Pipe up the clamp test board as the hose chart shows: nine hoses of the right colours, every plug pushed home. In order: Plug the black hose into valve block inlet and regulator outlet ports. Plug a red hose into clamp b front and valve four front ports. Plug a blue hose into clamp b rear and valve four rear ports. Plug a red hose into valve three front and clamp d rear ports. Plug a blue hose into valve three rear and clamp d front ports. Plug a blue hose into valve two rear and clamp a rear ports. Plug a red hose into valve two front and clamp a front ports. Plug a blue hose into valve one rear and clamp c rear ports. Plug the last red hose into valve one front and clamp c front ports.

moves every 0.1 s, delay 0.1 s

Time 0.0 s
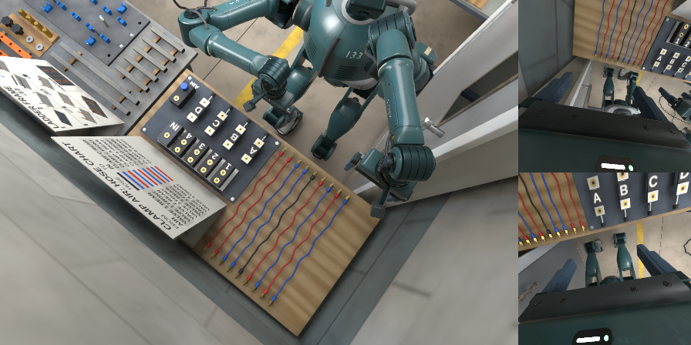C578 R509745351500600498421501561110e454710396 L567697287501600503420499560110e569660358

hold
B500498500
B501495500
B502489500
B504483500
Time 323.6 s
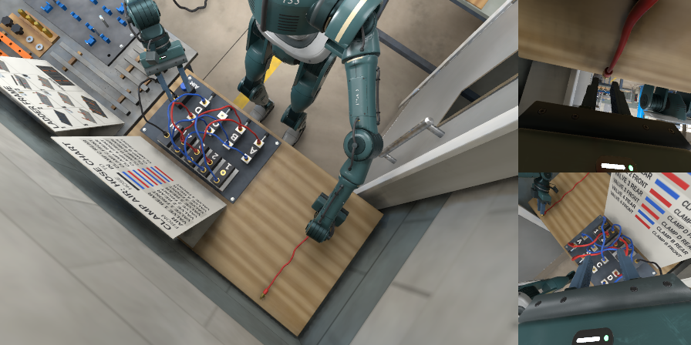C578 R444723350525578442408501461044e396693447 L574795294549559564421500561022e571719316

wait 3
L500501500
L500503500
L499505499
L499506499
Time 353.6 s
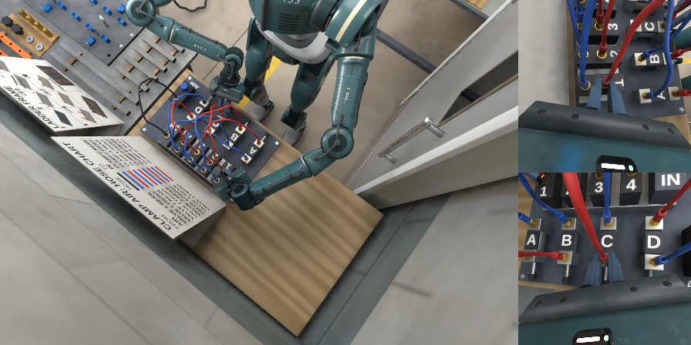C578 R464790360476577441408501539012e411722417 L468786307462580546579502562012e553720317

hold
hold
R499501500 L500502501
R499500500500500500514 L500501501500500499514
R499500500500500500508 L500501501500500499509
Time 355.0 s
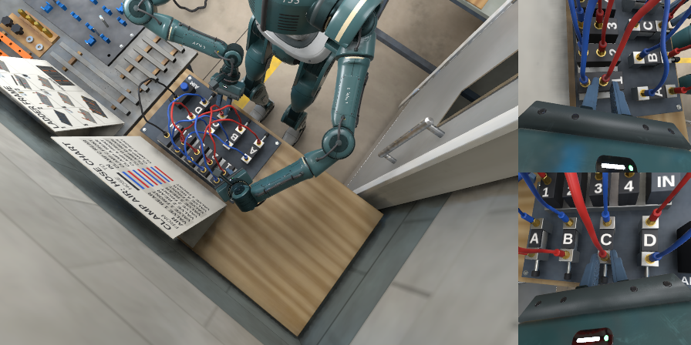C578 R465787363477578442408501539020e410719417 L470784305463580546579501562021e554719316

R506464512507499497505e494475499 L514481486499498500504
R502463509509498496500 L516479486499498499500
R499464507510497496512 L515478487499498498505e513484496
R494463505510495497500 L514477488498498498500
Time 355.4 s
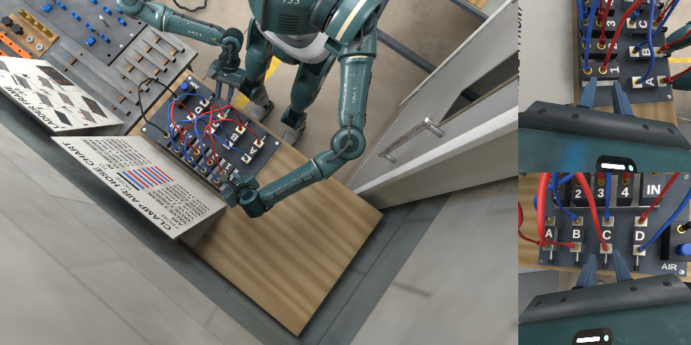C578 R467773368481584449407501537029e407710418 L476776300462581544577502563028e559715315

R490461503509494497514 L515476489498497499505
R488462502509493497500 L515477490498496499500
R487463502508493498514 L514477490498496498515
R486463500508492498500 L512476490498496497500
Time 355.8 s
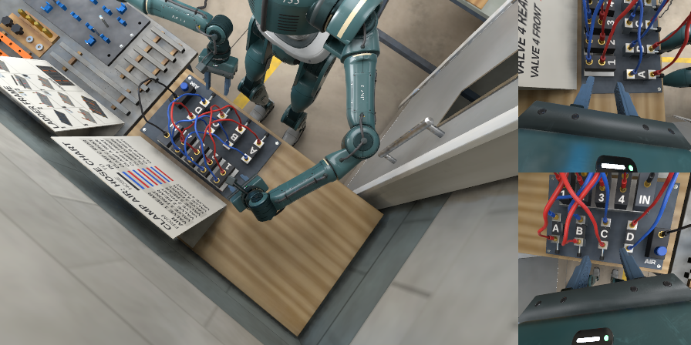C578 R463755370489592462404500528056e402695427 L483765294462583540574502567042e568707314

R487463499507492498517e496476516 L510475492497495497525
R486463499505491498500 L507473494497494496500
R484465500503490499521 L506472496497493496529e509481500
R480467502501490500500 L505472497496493496500
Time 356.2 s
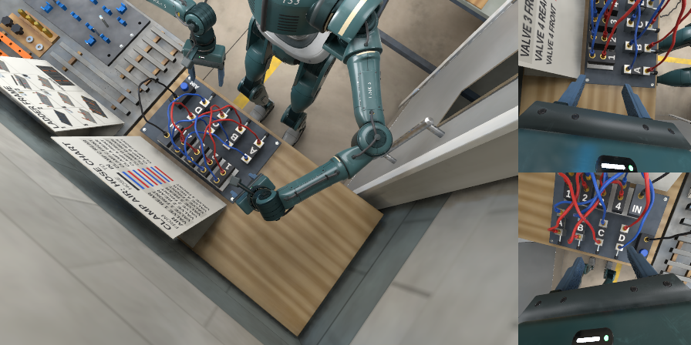C578 R457739370496595469401501515082e400686434 L487753291463587533568501573075e572701314

R478469503498490500519 L506473498496493496525
R480473501497490500500 L506476498497493496500
R482475498497491501507 L504478497497494497512
R487482498498494501500 L502484498498496498500
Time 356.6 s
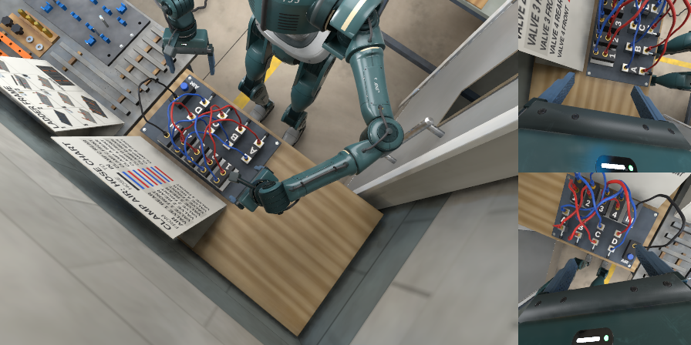C578 R449727370501594466400501502105e398684442 L490743290465590526561501579105e575696314

R493490499499496500500 L501491499499498498500
R497495500 L501496499
hold
hold
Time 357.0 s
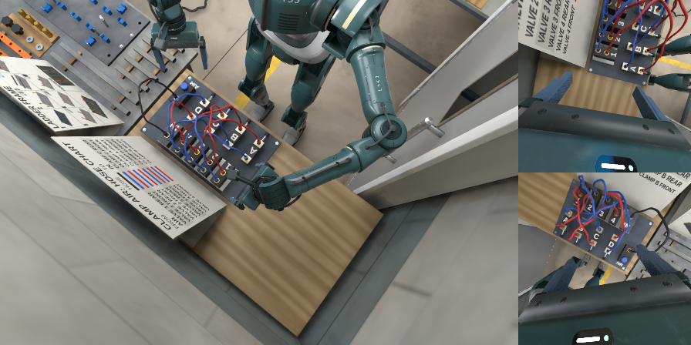C578 R446722370503594465400501495109e397684445 L490739290467592522558501581110e575694314

hold
hold
hold
hold
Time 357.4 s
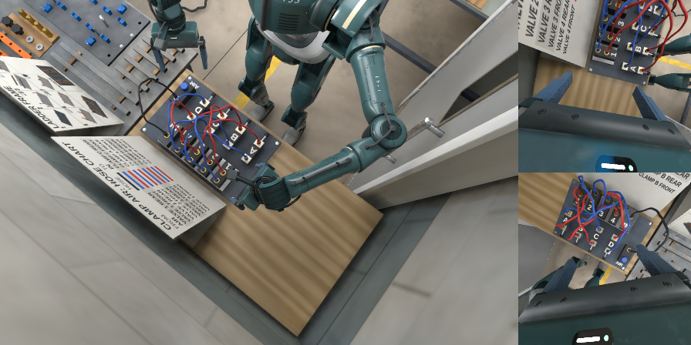C578 R446722370503594465400501495109e397684445 L490739289467592522558501581110e575694314

hold
hold
hold
hold
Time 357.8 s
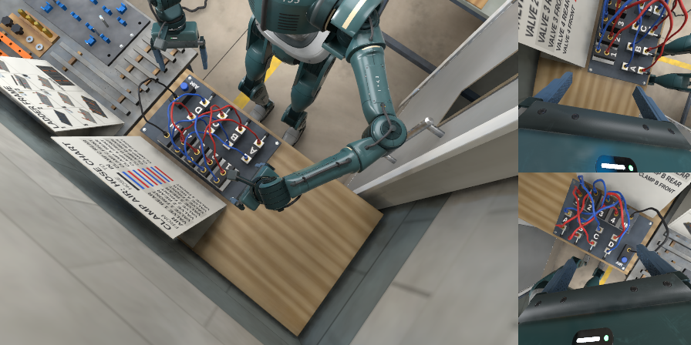C578 R446722370503594465400501495109e397684445 L490739289467592522558501581110e575694314

done
